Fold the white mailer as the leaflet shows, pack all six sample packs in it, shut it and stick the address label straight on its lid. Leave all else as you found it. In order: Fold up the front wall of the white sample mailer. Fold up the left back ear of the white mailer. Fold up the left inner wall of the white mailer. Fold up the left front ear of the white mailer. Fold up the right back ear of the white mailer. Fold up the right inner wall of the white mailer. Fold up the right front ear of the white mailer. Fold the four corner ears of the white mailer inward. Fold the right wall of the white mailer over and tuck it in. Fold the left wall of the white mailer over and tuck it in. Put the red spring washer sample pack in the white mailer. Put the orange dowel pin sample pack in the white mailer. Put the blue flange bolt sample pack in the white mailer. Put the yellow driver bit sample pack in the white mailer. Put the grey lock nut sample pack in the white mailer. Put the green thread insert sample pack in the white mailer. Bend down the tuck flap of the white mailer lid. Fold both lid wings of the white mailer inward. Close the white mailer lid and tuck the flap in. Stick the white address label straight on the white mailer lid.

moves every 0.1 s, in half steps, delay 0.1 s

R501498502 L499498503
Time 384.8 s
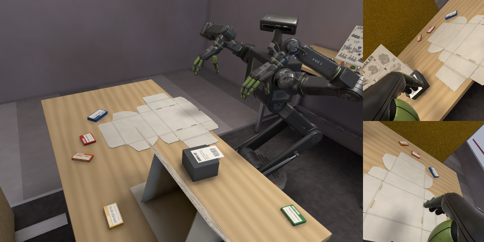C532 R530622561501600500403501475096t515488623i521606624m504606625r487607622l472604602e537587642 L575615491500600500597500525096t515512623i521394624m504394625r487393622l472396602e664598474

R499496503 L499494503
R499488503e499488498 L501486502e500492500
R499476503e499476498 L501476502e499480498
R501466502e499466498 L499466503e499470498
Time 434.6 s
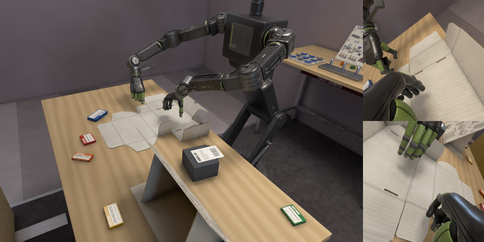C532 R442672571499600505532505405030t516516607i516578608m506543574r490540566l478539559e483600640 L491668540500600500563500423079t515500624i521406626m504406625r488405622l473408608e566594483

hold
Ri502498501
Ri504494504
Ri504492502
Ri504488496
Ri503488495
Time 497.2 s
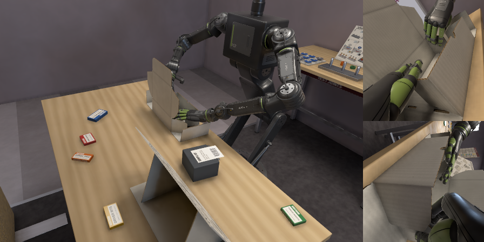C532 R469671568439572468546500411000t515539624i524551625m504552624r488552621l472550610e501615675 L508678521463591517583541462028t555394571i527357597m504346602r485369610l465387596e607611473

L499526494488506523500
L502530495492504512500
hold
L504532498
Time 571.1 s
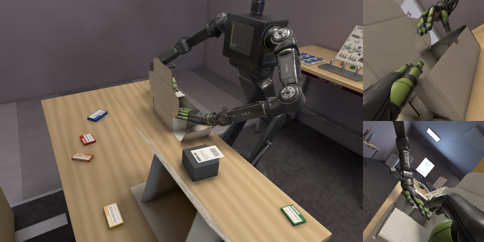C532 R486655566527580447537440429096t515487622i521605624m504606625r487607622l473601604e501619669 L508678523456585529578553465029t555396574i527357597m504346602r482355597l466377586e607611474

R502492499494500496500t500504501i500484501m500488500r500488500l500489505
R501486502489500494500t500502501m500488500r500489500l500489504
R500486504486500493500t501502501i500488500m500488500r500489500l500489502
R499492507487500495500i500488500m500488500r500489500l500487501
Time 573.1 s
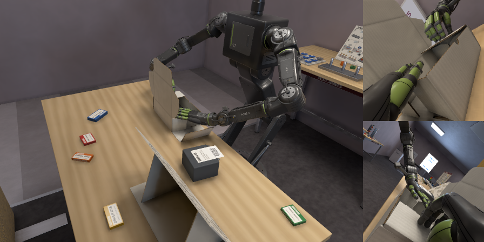C532 R484660569523587456540450423051t515499626i521562624m504566624r487562622l473564609e500616670 L508678523456585529578553465029t555396574i527357597m504346602r482355597l466377586e607611474

R503520497526500514500
R502520499526500513500
R502520499524500509500
R499518498524498504500
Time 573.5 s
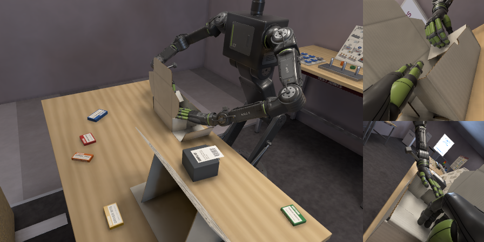C532 R484665570515595474544470415050t515499626i521562624m504566624r487562622l473564609e496613667 L508677523456585529578553465029t555396574i527357597m504346602r482355597l466378586e607611474

R497514499520498500500
R500506500r500499499
hold
R500498500 L500498500500500500500
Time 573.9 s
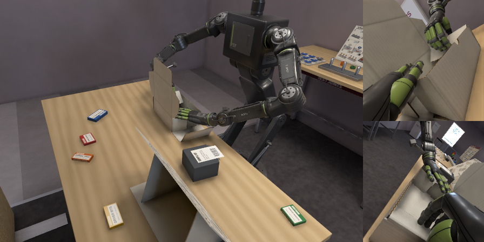C532 R484666569515597482545477414050t515499626i521563624m504566624r487563622l473564609e494612664 L508677522456585529578553465029t555396574i527357597m504346602r482355597l466378586e607611474

hold
Rr500499500 L501502502
hold
hold
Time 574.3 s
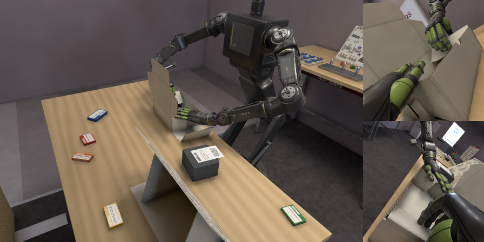C532 R484666569515597482545477414050t515499626i521563624m504566624r487562621l473564609e494612664 L507677522455585529577553465031t557398575i527357597m504346602r482355597l466379588e607611474

hold
hold
R504504498506498493500
R505508496514496487500
R505512491517496484500
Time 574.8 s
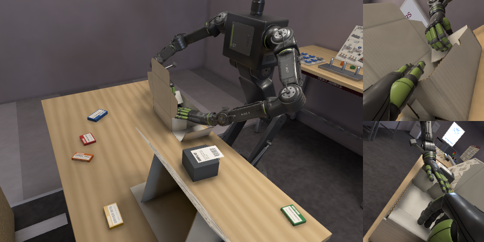C532 R484666569519597485545478413050t516500626i521563624m504566624r487562622l473564609e493612661 L508677522455585529577553465031t557398575i527357597m504346602r482355597l465379588e607611474

R502512495517496484500i500501500r501505500l500506500
R496516511517494479500
R489516525514494478500
R489514525512496479500i500499500r500499500l500496500
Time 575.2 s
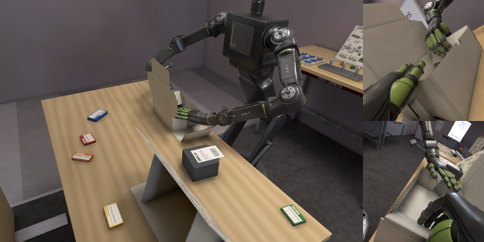C532 R484670570533594498546482413051t516500626i521564624m504567624r488567622l473569609e491613653 L508677522455585529577553465031t558398575i527357597m504346602r482355597l465379588e608611474

R491512515511496480500i500498500r500499500
R493510510509496485500t500501500i500497500
R497510508507498490500t500502500i500496499m500499500r500498500l500499500
R499508507t500504501m500498500
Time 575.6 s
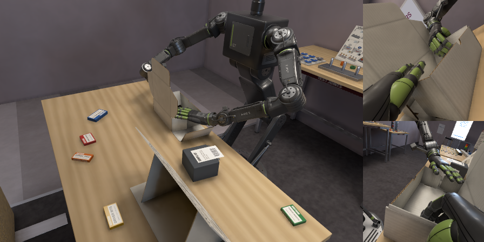C532 R483671573544590504546482413051t516500626i521565625m504567624r488567622l473565609e491614648 L508677522455585529577553465031t558398575i527357597m504346602r482355597l466379588e608611474

Rt500505501i500495499
R499506507t500505501m500498500r500498499l500499500
Rt500505500i499495499m500498499
Rt500505500i499494498m500497499r500498499
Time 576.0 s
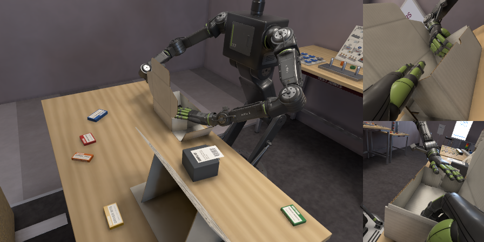C532 R483672573546589505545481413044t516506627i521563625m504566625r488566621l473565609e491614647 L508677522455584529577553465031t558398575i527357597m504346602r482355597l466379588e608611474

Rt500504500l499499500
Rt500504500i500494499m500498500
Rt500505500i500494499m500498500l500499500
Rt500506500i500493499m500497500l500498500
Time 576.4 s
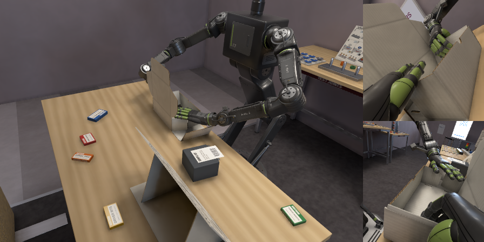C532 R483672573546588505545482413036t516511627i521561624m504564624r488565621l472564609e491614647 L508677522455584529577553465031t558398575i527357597m504346602r482355597l466379588e608611474

R500502504t500506499i500492497m500497499r500499500
Rt500506499i500492497m500496499
Rt500505499i499492497m500497499r500499500l500498499
Rt501523493i498478496m500479498r500499500
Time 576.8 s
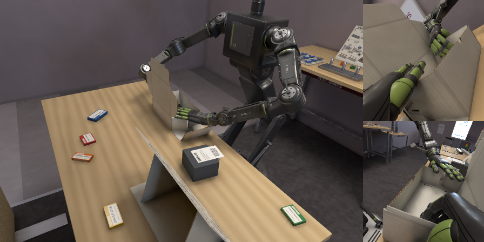C532 R483672573546588505545482413027t516517627i521558624m504561624r488564621l472562609e491614647 L508677522455584529577553465031t558398575i527357597m504346602r482355597l466379588e608611474

R500500504500498500500t501523492i498476495r500499500
R501502506t502525492i500478493r500499500
R502500504501498502500t502527491i501483492r500498500
R502498505t500528491i498486493m502494497
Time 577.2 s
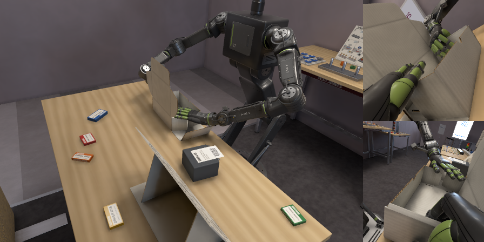C532 R483673574546588506546482413010t517522624i522547624m503547625r488563621l473560608e491614647 L508677522455584529577553465031t558398575i527357597m504346602r482355597l466379588e608611474

R501498508t500528491i497486493m502494497r500498500
R501498508t500528491i498484492m502493496r500498500
R501498506i498483491m501491495r500498500
R501498506t500528491i498482491r500498499
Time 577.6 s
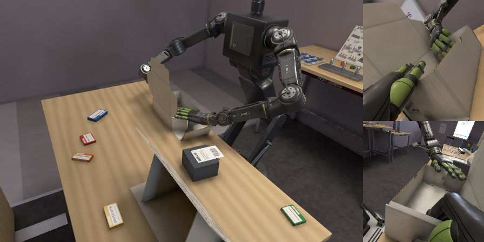C532 R483673575545589506547482413008t517524624i521548625m504547625r488560621l473560608e491614648 L508677522455584529577553465031t558398575i527357597m504346602r482355597l466379588e608611474

R499498507
R499498507t500530489i497481490m503490494r500498500
hold
Rt500531488i497480489m503489493
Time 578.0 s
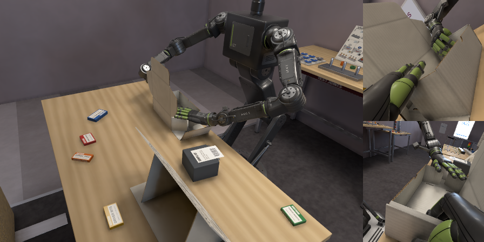C532 R483673576546589507547483413007t517525624i521547624m502546625r488559621l473560608e491614648 L508677522455585529577553465031t558398575i527357597m504346602r482355597l466379588e608611474

Rt500532488i497479489r500497499
hold
Rt500533487i497478488m502488493r500497499 Lt499499499l497498497
L503488503l495498497
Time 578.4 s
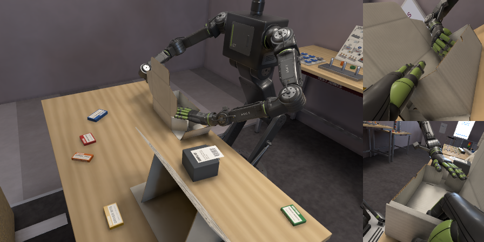C532 R483673576545589507547483413006t517525624i521546624m504546625r487556620l473560608e491614648 L508677522455585529577553465031t558398575i527357597m504346602r482355597l466379588e608611474

R501496502499502498500 L503468503t499499499l495498497
L503448501t498498500l495500499
L503442501l498500500
L501450506493498494500
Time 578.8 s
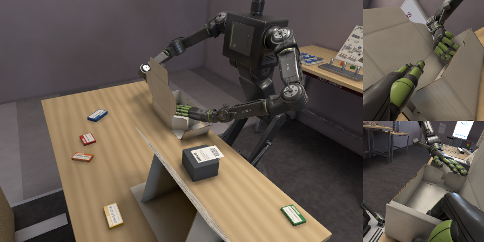C532 R482673576546588506546482413005t517525624i521546624m504545625r488554619l473560608e491614648 L508670522456585529578553465030t557396574i527357597m504346602r482355597l460377585e610606471

L497462512486494489500t500501500l501500500
Rt499533487m502488492 L495468513482492484500t500500501
L498470514480492485500
L497466517477496484500
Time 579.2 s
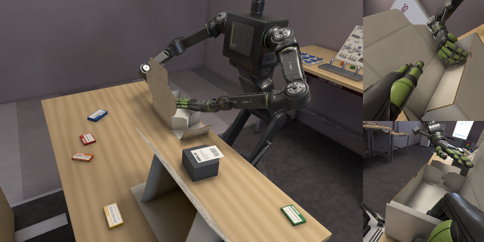C532 R483673576546588506546482413005t517525624i521546624m504545625r488554619l473560608e491614648 L507662524462591517583542464030t556396574i527357597m504346602r482355597l460377585e609605471

L494466520478498481500
L492466521481504482500
Rt498533487m502487491 L494468520483510481500
L494468520485518481500
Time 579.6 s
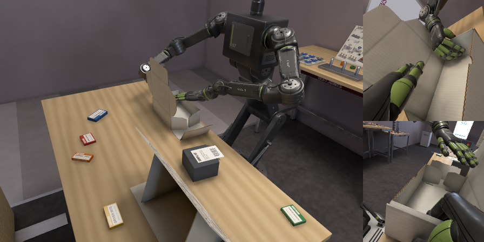C532 R483673576546588506546482413005t517525624i521546624m504545625r488554619l473560608e491614648 L506656527474597503587525458030t556396575i527357597m504346602r482355597l460377585e599599470

L494470520489522481500
R503500501 L494476516493522484500
R503502501 L496480511497522488500
R503504501t498532488i497478488 L498484510499520489500
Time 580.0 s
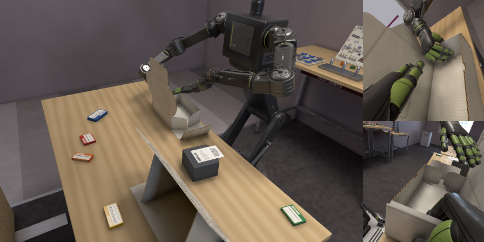C532 R482673576546588506546482413005t517525624i521546624m504545624r488554619l473560608e491614648 L505650530487599498582509443030t556396575i527357597m504346602r482355597l460377585e589590470

R501504502 L497484508499518489500
R501506502 L497486508500520491500
R502506504 L497488508501524493500
R502508504 L497488508503526492500
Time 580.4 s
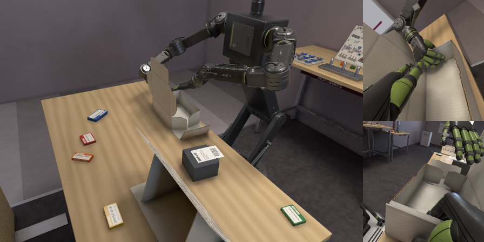C532 R483673576546589506546482413003t517526624i521544623m504543624r488554619l473560608e491614648 L505648532494600499572503431030t556396575i527357597m504346602r482355597l460377585e584586471

R502510504 L495486509503526492500
L497490508502516495500
L499496503501506497500
hold
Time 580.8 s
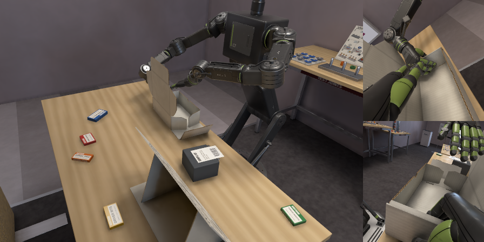C532 R482673576545589506546482413003t517526623i521544623m504543623r488554619l472560608e491614648 L504646533499600501562501421030t556396575i527357597m504346602r482355597l460377585e581586472

Rm501488491
hold
R502510504
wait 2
L502500499
hold
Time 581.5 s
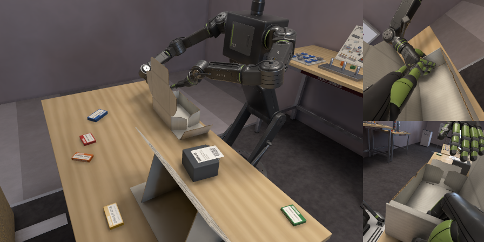C532 R482674576545589506546482413003t517526623i521544623m505543623r488554619l472560608e491614648 L504646533499600501561501421030t556396575i527357597m504346602r482355597l460377585e581586472

hold
hold
Lt501500500i500501501
Ri497479487m501487490 Lt516514508i499507508m500505505r500501502
Lt522541526i497518517m500515513r501509509l501502503
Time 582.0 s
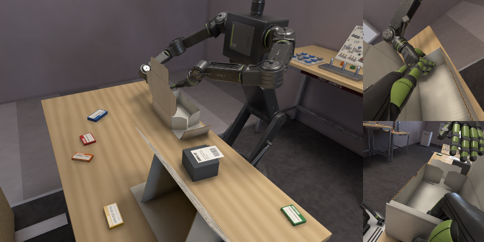C532 R482674576545589506546482413003t517526623i521544623m505543623r488554619l472560608e491614648 L504646533499600501561501421031t560399576i526359599m504347603r482355597l460377585e581586472

Lt506570542i496526521m500529519r503517515l504504506
Lt465588542i496526517m500538517r504526517l508511512
Lt445576524m500528510r504528515l510516514
Li498512505m500517504r502521509
